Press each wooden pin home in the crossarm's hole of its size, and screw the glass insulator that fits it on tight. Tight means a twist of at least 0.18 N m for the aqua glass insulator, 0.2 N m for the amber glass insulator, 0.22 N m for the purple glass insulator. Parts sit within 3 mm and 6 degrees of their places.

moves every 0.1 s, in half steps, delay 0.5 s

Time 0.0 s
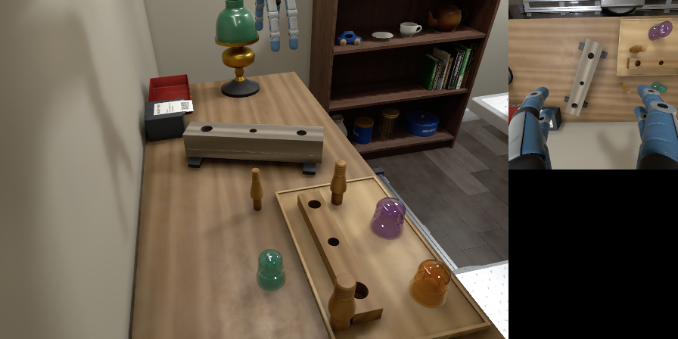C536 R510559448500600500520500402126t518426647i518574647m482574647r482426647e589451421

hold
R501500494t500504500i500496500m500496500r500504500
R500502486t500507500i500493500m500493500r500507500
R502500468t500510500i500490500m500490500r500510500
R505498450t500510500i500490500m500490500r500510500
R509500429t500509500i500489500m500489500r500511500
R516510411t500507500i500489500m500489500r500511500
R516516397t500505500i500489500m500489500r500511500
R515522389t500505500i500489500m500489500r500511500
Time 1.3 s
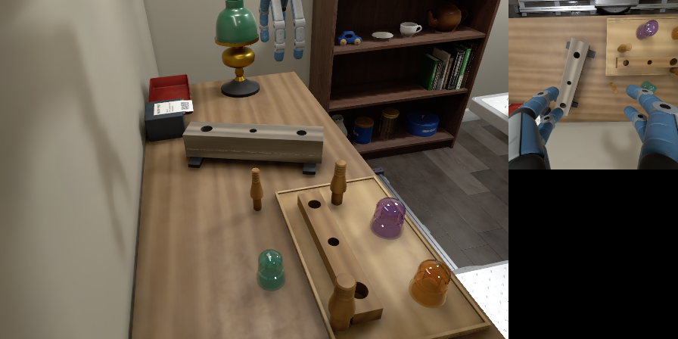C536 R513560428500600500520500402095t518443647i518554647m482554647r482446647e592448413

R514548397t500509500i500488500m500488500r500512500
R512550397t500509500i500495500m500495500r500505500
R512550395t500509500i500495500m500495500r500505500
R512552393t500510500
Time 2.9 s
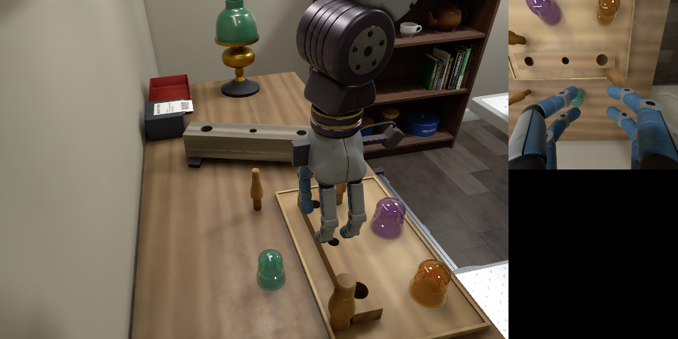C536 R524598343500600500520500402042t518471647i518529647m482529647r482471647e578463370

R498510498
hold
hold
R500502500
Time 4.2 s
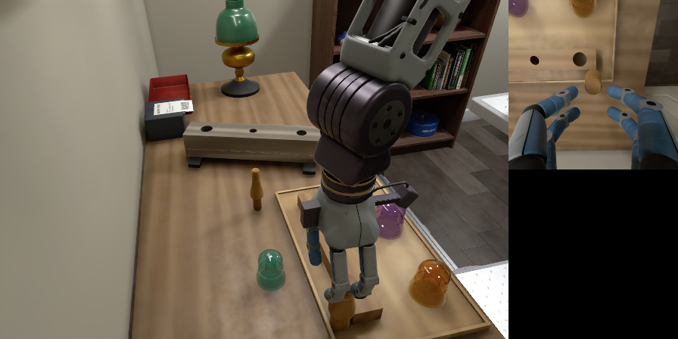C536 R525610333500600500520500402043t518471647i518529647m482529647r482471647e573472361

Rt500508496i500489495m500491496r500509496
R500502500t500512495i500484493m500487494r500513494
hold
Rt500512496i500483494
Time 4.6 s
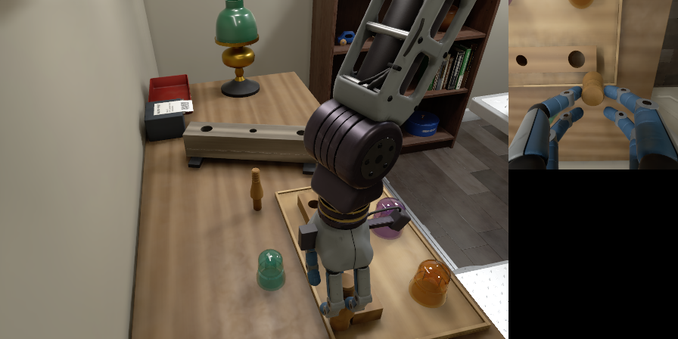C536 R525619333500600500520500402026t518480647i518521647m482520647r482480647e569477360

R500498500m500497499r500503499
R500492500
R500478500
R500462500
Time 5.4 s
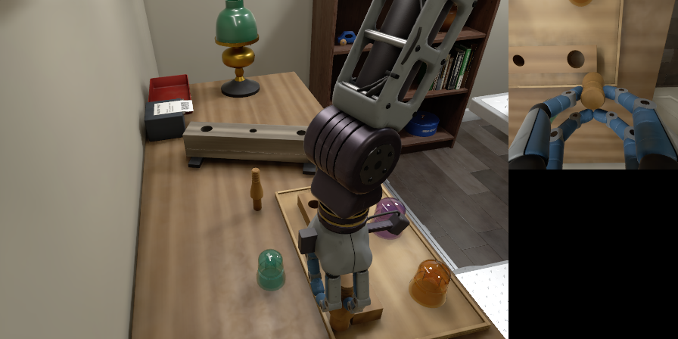C536 R525618333500600500520500402024t518480646i518520646m482507642r482493642e570476360

R500484500
hold
hold
hold
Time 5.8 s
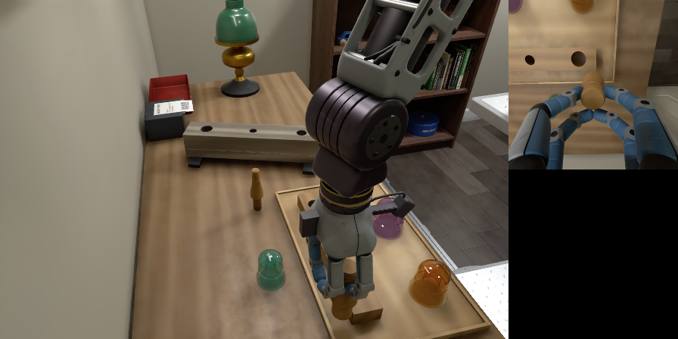C536 R525609333500600500520500402024t518480646i518520646m482507642r482493642e574470362

B500497500
B500489500
B500477500
B500465501
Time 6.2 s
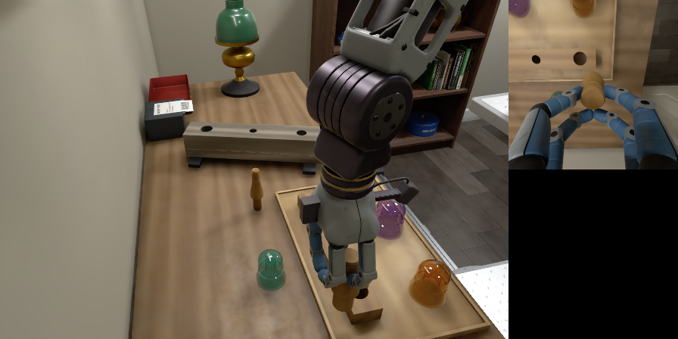C536 R525606333500600500520500402024t518480646i518520646m482507642r482493642e575469363

B500454501
B499444501
B499437501
B500432502
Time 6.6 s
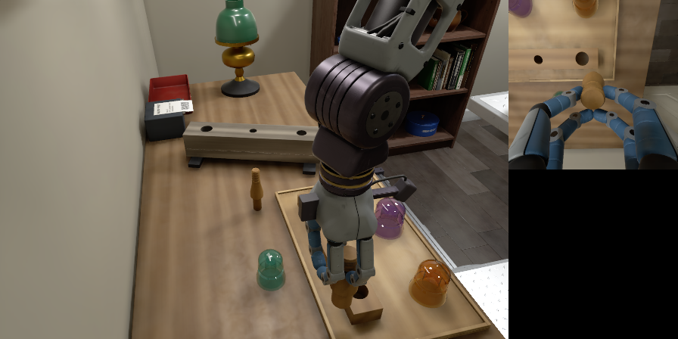C536 R524606337500600500520500402024t518481646i518520646m482507642r482493642e574469367

B500430502
B499430501
B499433501
B499438501
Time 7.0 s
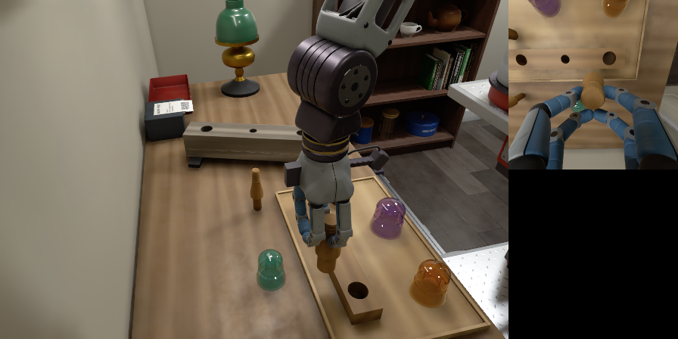C536 R520606358500600500520500402024t518481646i518520646m482507642r482493642e571469387

B500445501
B500454501
B499464501
B499476501
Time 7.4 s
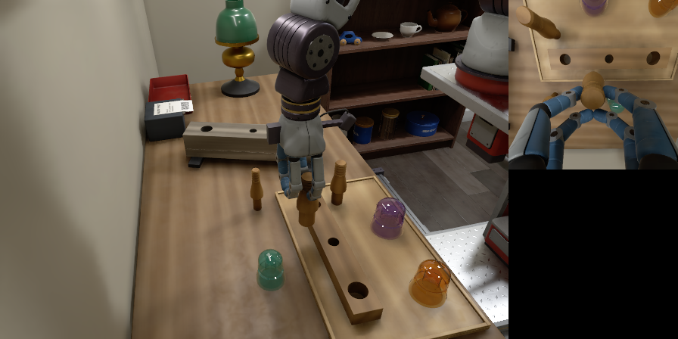C536 R515606385500600500520500402024t518480646i518520646m482507642r482493642e565469415

B500488500
hold
hold
hold
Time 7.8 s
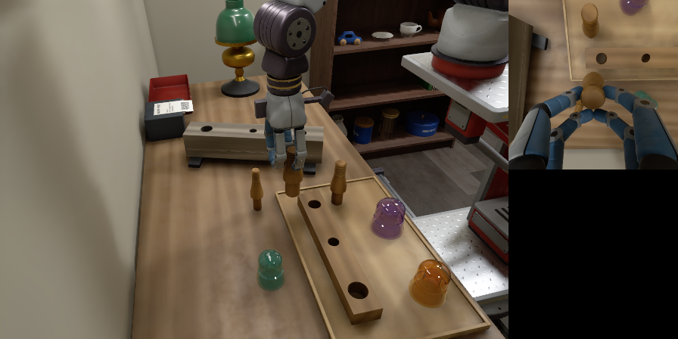C536 R512606403500600500521500402024t518480646i518520646m482507642r482493642e562469434

hold
hold
R495500507
R488500515
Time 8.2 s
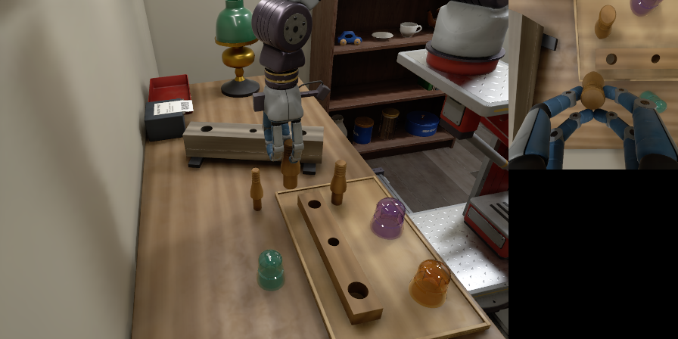C536 R511606406500600500521500402024t518480646i518520646m482507642r482493642e561469436

R474496529
R462490541
R446484559
R434478570
R425474579
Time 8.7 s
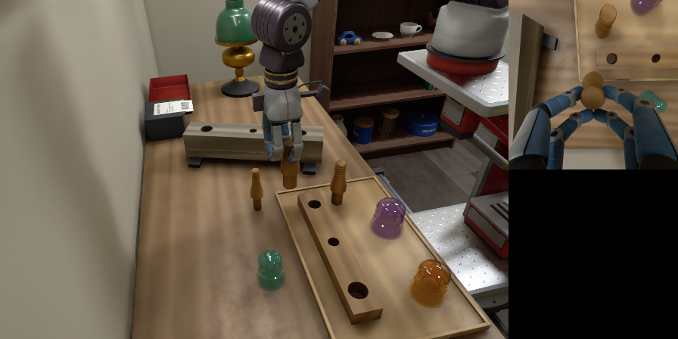C536 R510606407500600500521500402024t518480646i518520646m482507642r482493642e561469437

R422470583
R424472583
R427472581
R429476581
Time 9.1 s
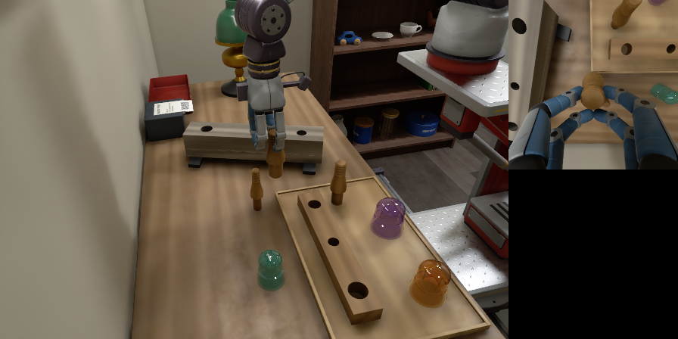C536 R500603418500600500521500402024t518481646i518520646m482507642r482493642e557469444

R428478583
R426486585
R422490583
R430496573
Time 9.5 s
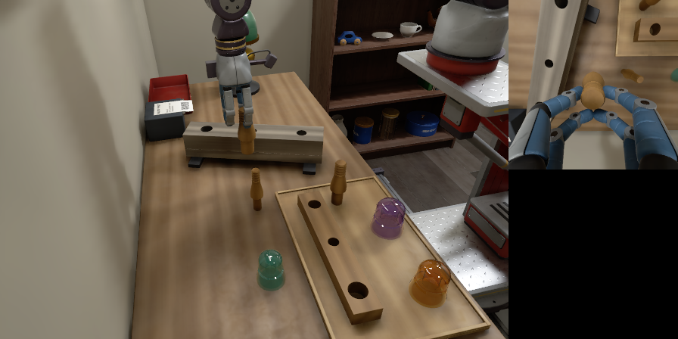C536 R485598435500600500521499402024t518481646i518520646m482507642r482493642e551471455

R441500561
R460510541
R474516527
R489514511
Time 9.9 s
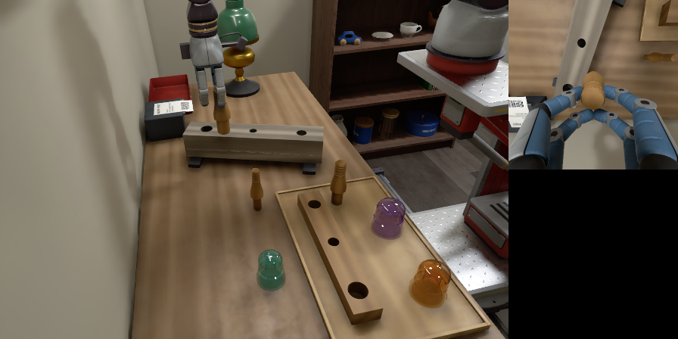C536 R469594452501600500521499402024t518481646i518520646m482507642r482493642e545476464

R497510504
R500506498
hold
hold
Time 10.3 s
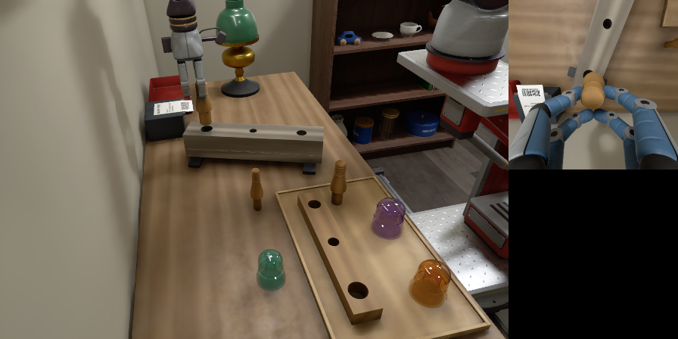C536 R460596461501600500521500402024t518481646i518520646m482507642r482493642e540483469

hold
hold
R501502504
R503504508
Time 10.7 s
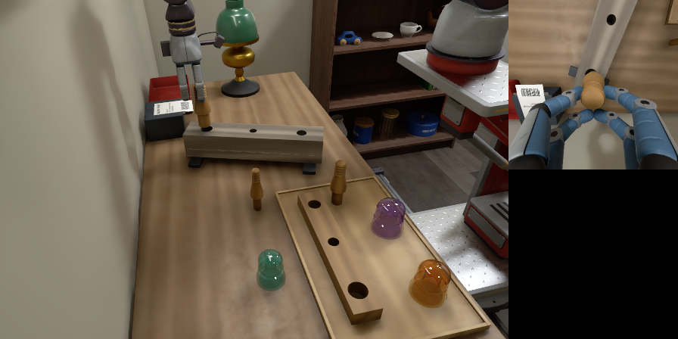C536 R460597461500600500521500402024t518481646i518520646m482507642r482493642e539484469

R503506508
R501506506
R501510506
R503510506
R502512502
R502514500
R500514498
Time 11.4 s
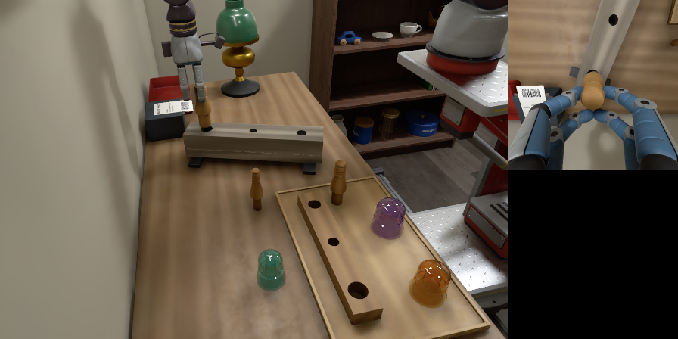C536 R460598463500600500521500402024t518481646i518520646m482507642r482493642e539484470

R502510500
hold
hold
R500500500
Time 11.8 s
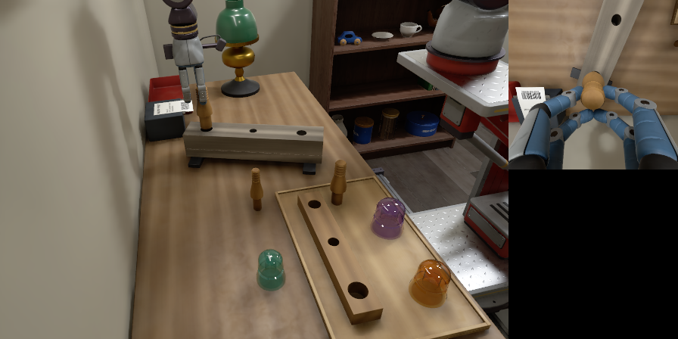C536 R460600464500600500521500402024t518481646i518520646m482507642r482493642e538485470

hold
hold
R500504500t500519493i500474490m500489495r500511495
R502510500t500527487i500464482m500479488r500521488
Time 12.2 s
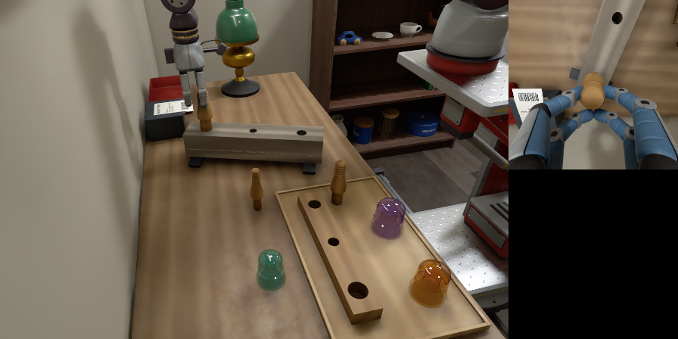C536 R461602464500600500521500402024t518481646i518520646m482507642r482493642e538485470

R502518500i500463481
R502522500t500528486i500461479m500478487r500522487
R500524500i500461480
R500524500t500527487
R498524500
R498522500
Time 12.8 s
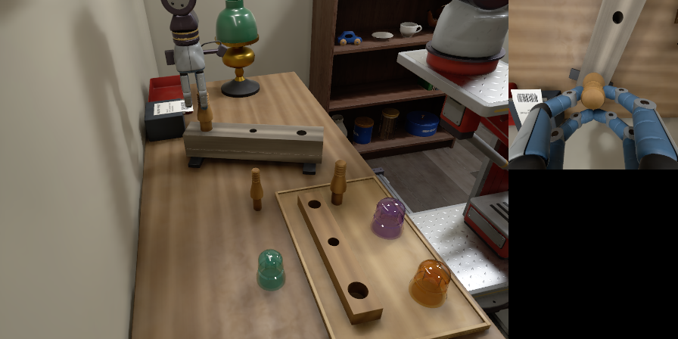C536 R461604464500600500521500402022t518482646i518520646m482505641r482495641e537486470

R500520500
R502516500
R504518501
R504518503
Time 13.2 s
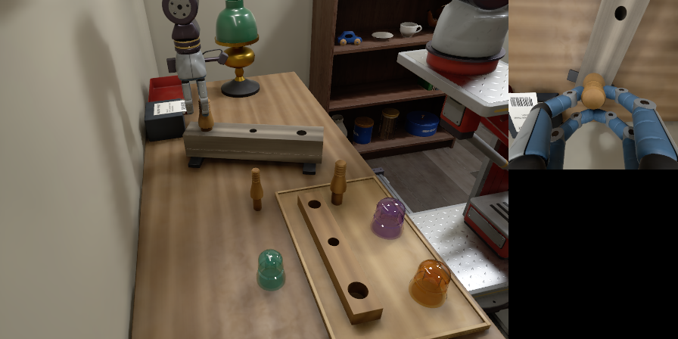C536 R461609464500600500521500402022t518482646i518520646m482505641r482495641e536489470

R504518503
hold
R504512503
R504506503
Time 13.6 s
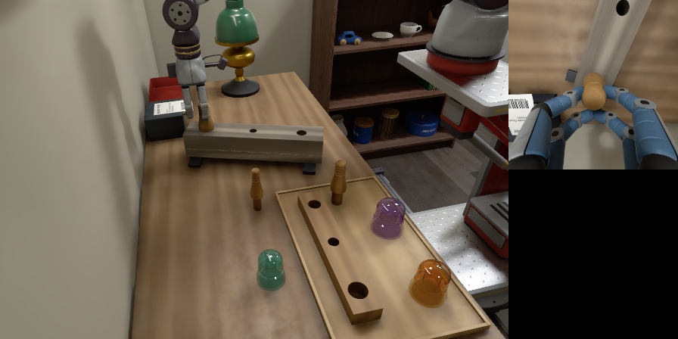C536 R461611463500600500521500402022t518483646i518521646m482505641r482495641e535490469

R504502503
R504500503
hold
hold
R503500504t500514495i500478492m500489495r500511495
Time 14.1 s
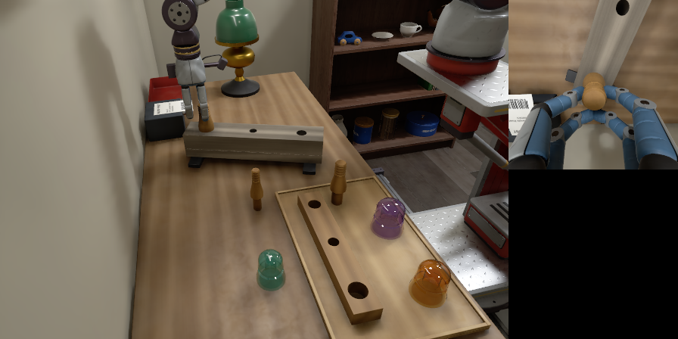C536 R460611463500600500521500402022t518483646i518521646m482505641r482495641e535490469

R503498504t501500500i500499500m500499500r500501500
R504498503t500499500i500500501m500501500r500499500
R504496503i500500499
R502492500t500499499i500499499m500500499r500500499
R502484500t500501500i500497499m500499499r500501499
R502472498t500497500i500500499m500502500r500498500
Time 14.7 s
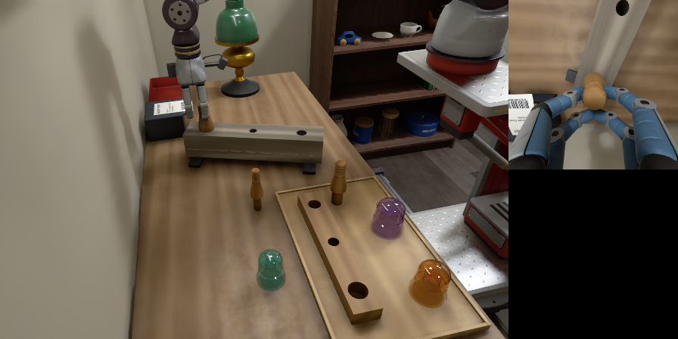C536 R461611463500600500521500402023t518483646i518521647m482505641r482495641e535490470

R503462496t500497500i500501499
R503454492t500497500i500502499m500502500r500498500
R508452487i500501500m500504501r500496501
R520462468m500510503r500490503
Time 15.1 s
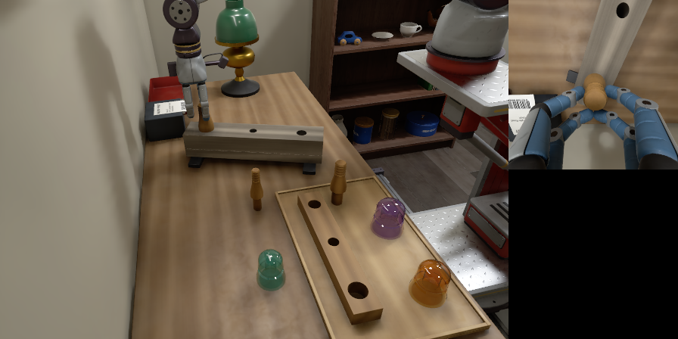C536 R461610464500600500521500402027t518481646i518524647m482507642r482493642e536489470

R533476448i500498501m500511504r500489504
R546490423t500499501m500510504r500490504
R554496410m500507502r500493502
R556502400i500499500m500504501r500496501
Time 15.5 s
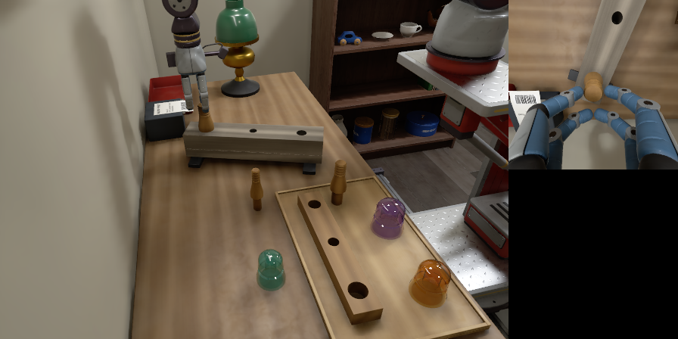C536 R462602463500600500521500402031t518478646i518525646m482509642r482491642e539483469

R556504398
R556508396
R558512399
R558518399
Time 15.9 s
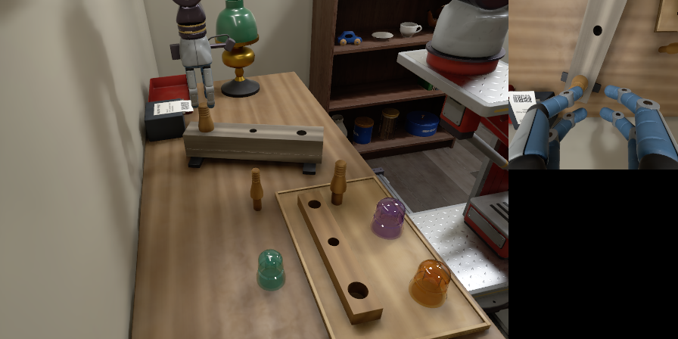C536 R469597451500600500521500402031t518477646i518524647m482520646r482480646e545477462

R557524403
R550530414
R539532433
R524532455
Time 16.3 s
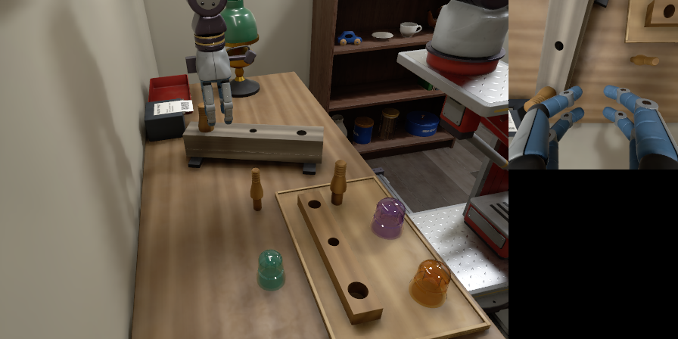C536 R481598430500600500521500402031t518477647i518523647m482523646r482477646e550474451

R514528472
R506522487
R503512496
R500506500
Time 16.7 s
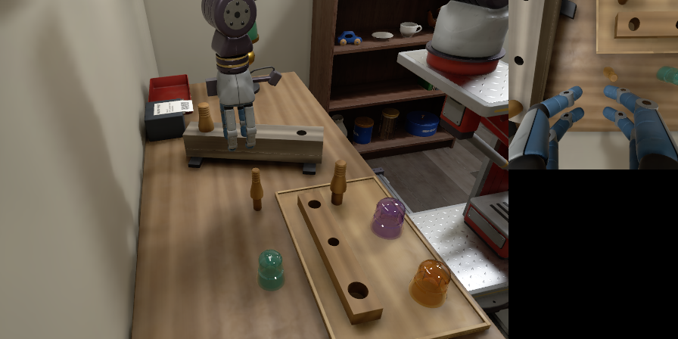C536 R491603412500600500521500402031t518477647i518523647m482523646r482477646e553476440

hold
hold
hold
R498504500
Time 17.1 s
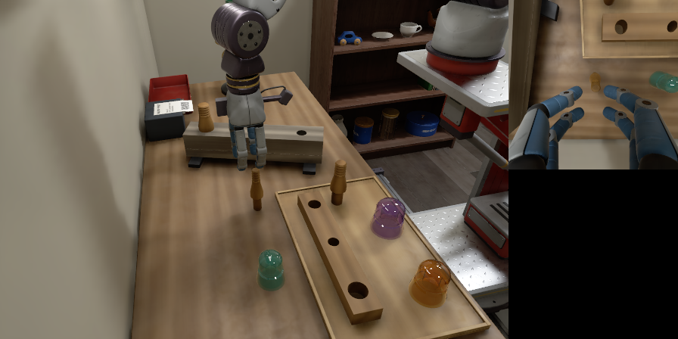C536 R494609407500600500521500402031t518477647i518523647m482523646r482477646e552478437

R496512497
R495524495
R495536493t500502500i500498500m500499501r500501501
R497542496t500506500i500494500m500496501r500504501
R498540498m500495500
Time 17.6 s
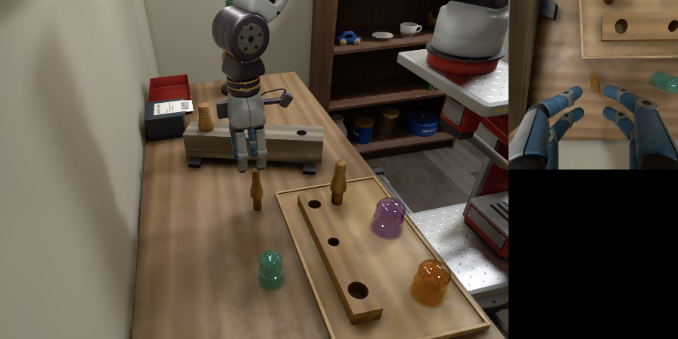C536 R494609407500600500521500402031t518477647i518523647m482523646r482477646e552478437

R500532500t500506500i500494500m500494500r500506500
R500522498t500506500i500494500m500494500r500506500
Rt500505500i500494500m500494500r500506500
Rt500506500i500494500m500494500r500506500
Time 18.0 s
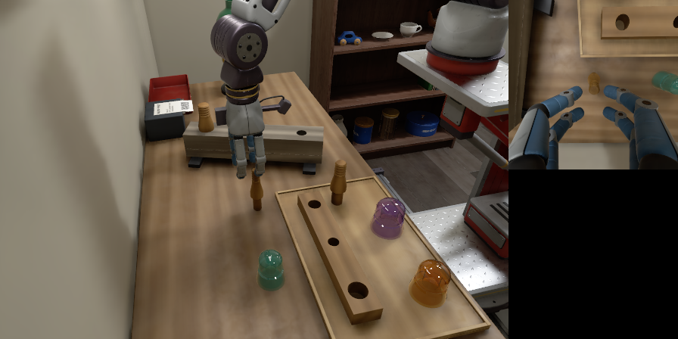C536 R493615406500600500521500402029t518478647i518523647m482523647r482477647e549483435

R500500500t500503499i500496499m500497499r500503499
Rt500507497i500489495m500492496r500508496
Rt500511495i500483492m500487494r500513494
R500496500t500512494i500481491m500487493r500514493
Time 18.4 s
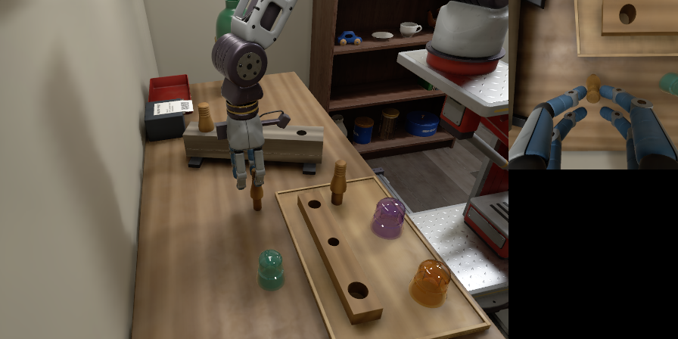C536 R493620405500600500521500402015t518485647i518516647m482516647r482484647e548486434

R500488500t500513494i500481492m500490495r500511495
R500474502m500491496
R500458502r500509496
R501450510
